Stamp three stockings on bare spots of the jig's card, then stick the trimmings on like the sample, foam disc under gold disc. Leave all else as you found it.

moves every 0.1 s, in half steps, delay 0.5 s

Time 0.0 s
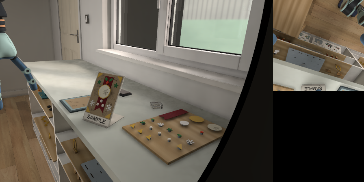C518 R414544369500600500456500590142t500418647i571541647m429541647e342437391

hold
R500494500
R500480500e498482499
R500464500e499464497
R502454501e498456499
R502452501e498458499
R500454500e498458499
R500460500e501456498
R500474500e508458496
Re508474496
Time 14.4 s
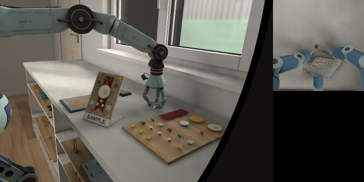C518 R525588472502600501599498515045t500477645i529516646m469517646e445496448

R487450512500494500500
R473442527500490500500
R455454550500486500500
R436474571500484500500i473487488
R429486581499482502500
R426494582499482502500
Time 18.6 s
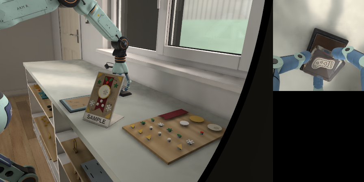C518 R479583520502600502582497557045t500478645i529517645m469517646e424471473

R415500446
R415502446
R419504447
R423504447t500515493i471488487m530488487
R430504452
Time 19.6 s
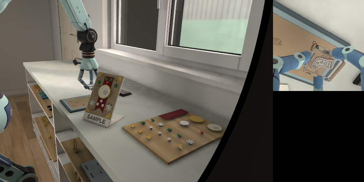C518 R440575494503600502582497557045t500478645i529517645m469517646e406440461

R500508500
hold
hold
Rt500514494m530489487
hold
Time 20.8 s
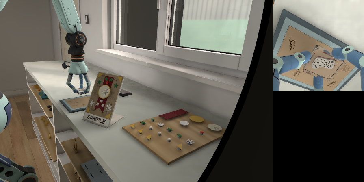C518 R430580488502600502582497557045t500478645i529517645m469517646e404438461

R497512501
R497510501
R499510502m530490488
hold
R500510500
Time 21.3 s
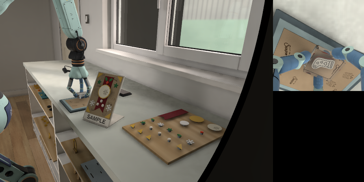C518 R430585489502600502582498557045t500478645i529517645m469517646e407442464

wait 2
R500496500
R501480503t499513495i471489487
R517454512
R537436526
R562452539
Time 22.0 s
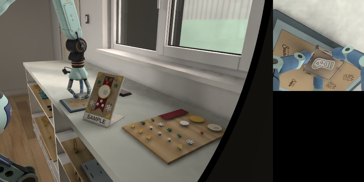C518 R430586489502600502582497557045t500478645i529517645m469517646e407443464

R581478553
R592494557
R598498559
R596502558
R590502556
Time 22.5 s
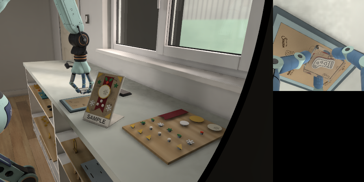C518 R434577492502600502582497557045t500478645i529517645m469517646e404438461

R583502553
R572500549
R557502542
R545506533
R531510520
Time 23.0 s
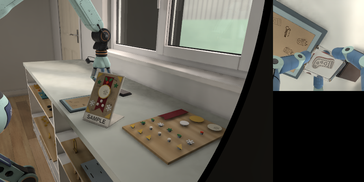C518 R459575507501600501582498557045t500478645i529517645m469517646e413449466

R517510506
R506506500
hold
R500500500
Rt499512495i470490486m531490487
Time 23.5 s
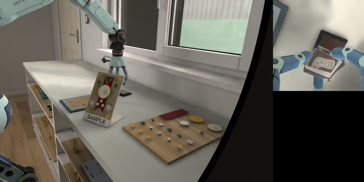C518 R477575519501600501582498557045t500478645i529517645m469517646e421465472

R500502500
R501510498
R499520497t499512495m530491488
R500526500
R502526501
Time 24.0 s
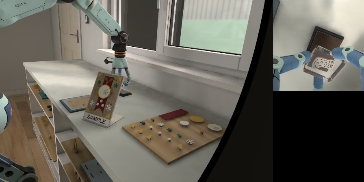C518 R479577520502600502582498557045t500478645i529517645m469517646e422467472

R500520500
R501514498
R500512500
R500512500
R500510500
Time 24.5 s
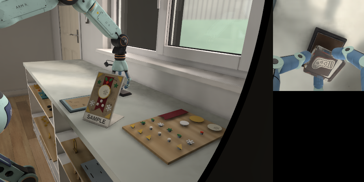C518 R479581520502600502582498557045t500478645i529517645m469518646e423469473

R500512500500498500500
hold
hold
hold
R498496499
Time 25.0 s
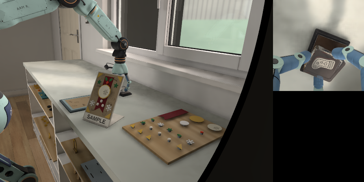C518 R480585520502600502582497557045t500478645i529517645m469517646e424472474

R497480497t499511495
R485458484
R465446466
R442462447
R427484431
R422496427
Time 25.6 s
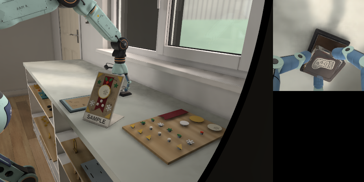C518 R479584520502600502581497558045t500478645i529517645m469518646e424471473

R422498427
R419498429
R422496434t499510496i470491486
R425498437
R432504441
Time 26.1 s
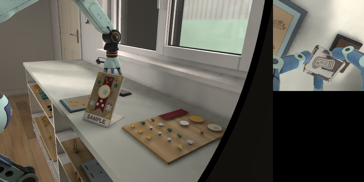C518 R467575509503600502581497558045t500478645i529517645m469518646e417454467

R447508453
R462512465
R479516482
R492516493
hold
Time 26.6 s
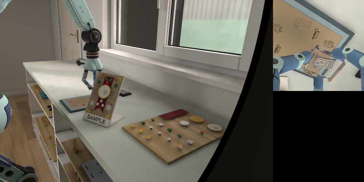C518 R446575490503600502581497558045t500478645i529517645m469517646e408440458

R500502500
hold
hold
R500508500
R499516497
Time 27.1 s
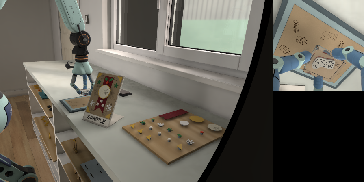C518 R437578482502600502581497558045t500478645i529517645m469517646e406438456

R499524497
R499528497
R501522498
R501516498
R502512501
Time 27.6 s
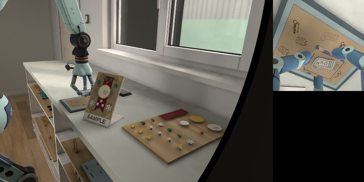C518 R437580482502600502581497558045t500478645i529517645m469517646e407438457

R502510501
R499508502
R499510502t499510497m531492488
Rt499510497i470491487
Rt499510496
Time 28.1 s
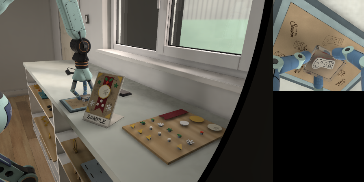C518 R437586481502600502581497558045t500478645i529517645m469517646e410442459

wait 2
R501496503
R503480503t499509496
R516458514
R532442530t499509496
R555456549t499509496
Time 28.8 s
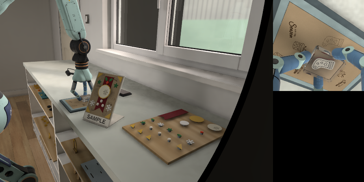C518 R437586481502600502581497558045t500478645i528517645m469517646e411443460

R575476563t499509497
R580492567t499509497
R580498567t499509497
R578500566t499509496
R578500566t499509496
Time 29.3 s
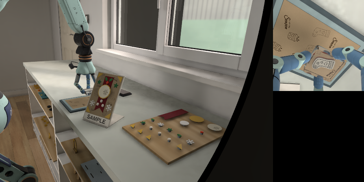C518 R442577486502600502581497558045t500478645i529517645m469518646e407439458

R577502564t499509496
R566504558t499509496
R550504550t499509496
R536504541t499509496m532492487
R522508527t499509496
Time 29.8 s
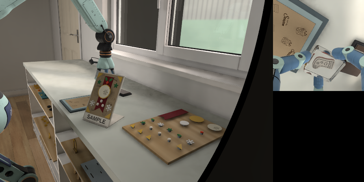C518 R464575505501600501581498558045t500478646i529517645m469518646e414449464

R512510515t499509497
R505506504t499509497
R502502501t499509497
Rt499509496
Rt499509496
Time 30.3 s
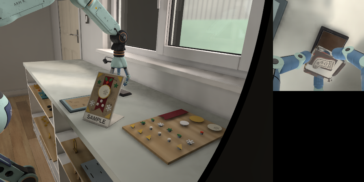C518 R479576519501600501581498558045t500478645i529517645m469518646e422464471

R500502500t499509496
R500510500t499509496
R500518500t499509496
R500524500t499509496
R500526500t499509496
R500522500t499509496
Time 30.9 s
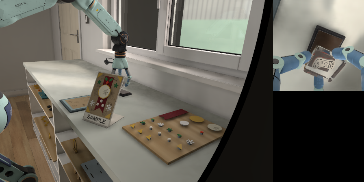C518 R480577520502600502581497558045t500478646i529517645m469518646e422467472

R500514500t499509496
R500510500t499509496
R499510497t499509496
R498510499t499508496
R498512499t499508497
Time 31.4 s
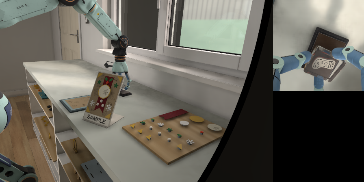C518 R480583520502600502581498558045t500478645i529517645m469518646e424470473

R498512499t499508497
Rt499508497
Rt499508497
Rt499508497
Rt499508497
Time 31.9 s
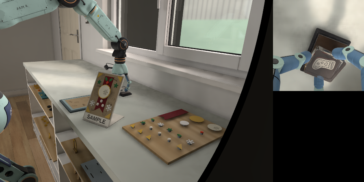C518 R480585520503600502581497558045t500479645i529517645m470518646e424471473

Rt499508497
R498510499t499508497
R498498499t499508497
R494482498t499508497
R485458484t499508497
R469442461t499509497
R455454437t499509497
R446476421t499509497
R441492417t499509496
R437498416t499509496
R436498413t499509496i470492487
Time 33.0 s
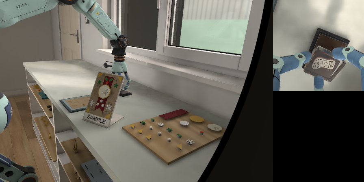C518 R478581518502600502581497558045t500478645i529517645m470518646e422467472

R434498412t499508496
R434500417t499508496
R443502428t499508497
R453508443t499508497
R466516460t499508497m531491487
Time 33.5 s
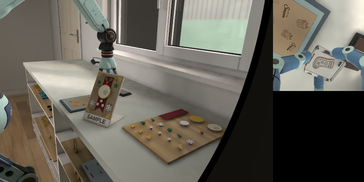C518 R463574498503600502581497558045t500479646i529517645m470518646e415447461

R482518479t499509497
R493518491t499509497
R499512497t499508496
Rt499508496
Rt499508496
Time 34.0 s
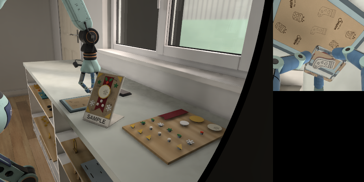C518 R447575477502600502581497558045t500478645i529517645m470518646e408437452

Rt499508497
R500500500t499508497
R500508500t499508497
R500518500t499508497
R500526500t499508497
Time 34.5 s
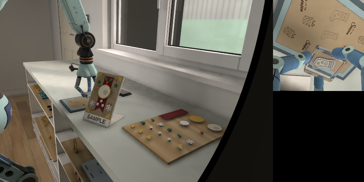C518 R444579474502600502581497558045t500478645i529517645m470518646e410438452

R499528502t499509497
R499522502t499509497
R499514502t499508496
R499510502t499508496
R497510501t499508496
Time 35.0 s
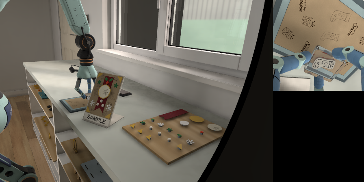C518 R444581474502600502581497558045t500478645i529517645m470518646e411439453

R498508499t499508497
R498508499t499508497
Rt499508497
R500508500t499508497
Rt499508497
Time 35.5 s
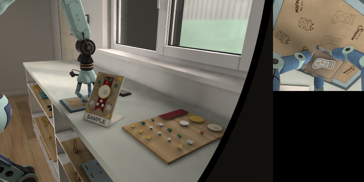C518 R444586474502600502581497558045t500478645i529517645m469518646e414443455

Rt499508497
Rt499508497
Rt499508497
R498506499t499508497
R498494499t499508497
R499480502499502502500t499508497
R510458514t499508497
R526444528500504500500t499508497
R544456548500508500500t499508497
R560472564500510500500t499508497
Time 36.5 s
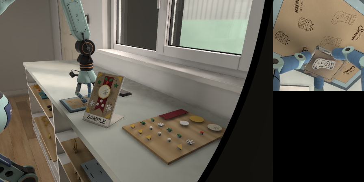C518 R444586474503600502581497558045t500479645i529517645m470518646e414443455

R569488569500512500500t499508497
R574496561500512500500t499508497
R586500544500512500500t499508497
R596502522500514500500t499508497
R600500494503516499500t499508497
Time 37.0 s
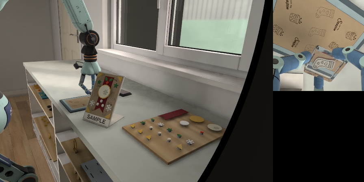C518 R450576481502600502584497555045t500478645i529517645m470518646e410439454

R594500468503516499500t499508497
R594500457501516498500t499508497
R592504457501514498500t499508497
R592506457501514498500t499508497
R590504458499516497500t499508497
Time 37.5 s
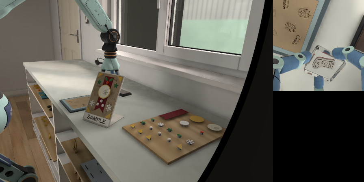C518 R472574494501600501590498544045t500478645i529517645m470518646e419451460

R590502458499514497500t499508497
R588502462501512498500t499508497
R578510466501512498500t499508497
R564522470500512500500t499508497
R547534481500510500500t499508497
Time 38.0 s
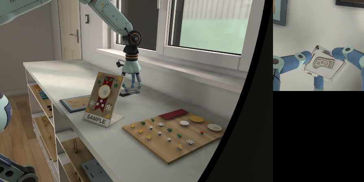C518 R498575484502600502595498531045t500479645i529517645m470518646e431463454

R533544491499508497500t499508497
R518540496t499508497
R506536496501502498500t499508497i470492488
R501524498t499508497
R500514500t499508497
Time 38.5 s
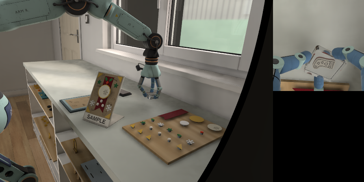C518 R520578474502600501598498518044t500479645i529517645m470518646e442483449

R500506500t499508496
Rt499508496
Rt499508496
Rt499508497
R500500500t499506498i478491492m524492491
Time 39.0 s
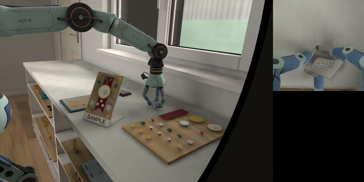C518 R525587472502600501599498514045t500479645i529517645m470518646e445495448

Rt500502499i492498498m509497498
Rt500499500i501501500m499501500
Rt500497500i502502500m497502500
Rt500495500i503503500m496503500
Rt500476500i515510500m485509500
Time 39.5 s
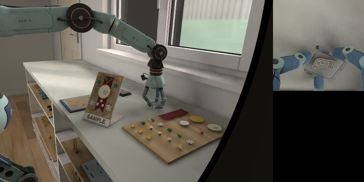C518 R525588472502600501599497514044t500479645i529517645m470518646e445495448

Rt500474501i519512501m483510500
Ri513508501m489506501
Ri503501500m499500500
Ri497498500
R500498500t500499500
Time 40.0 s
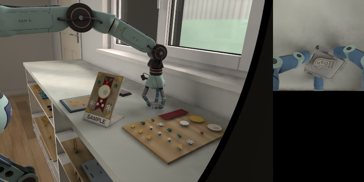C518 R525588472503600501599497514051t500475646i532518645m467520646e445495448

R500490500
R500480500
R501460498
R501440498
R498432499
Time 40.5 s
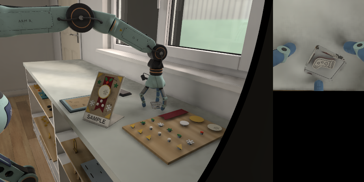C518 R525588472503600501599497514088t500450647i546527646m455527647e445495448

R496438499
R498462499
hold
hold
hold
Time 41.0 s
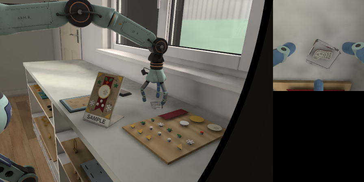C518 R525580472503600501599497514086t500449646i545526647m456526646e444489448

hold
Rt500495501i504502501m496502501
Rt500485502i512507502m487507502
Rt500476501i521512501m479512501
Rt500477500i522513499m478513499
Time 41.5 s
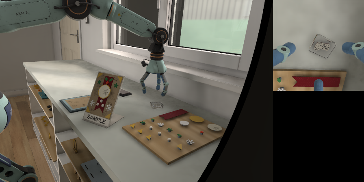C518 R524571472503600501599497514086t500449646i545526647m456526646e443483447

Rt500482498i516509498m484509498
Rt500489498
Rt500495499
Rt500499500
hold
B500496500
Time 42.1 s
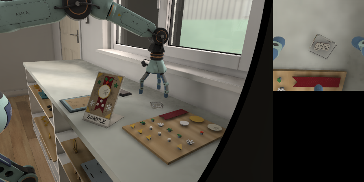C518 R524571472503600501599497514130t500427648i563536648m437536648e443484447

B500490500
R501500498 B500483501
B500477501
B501473501
B501469501
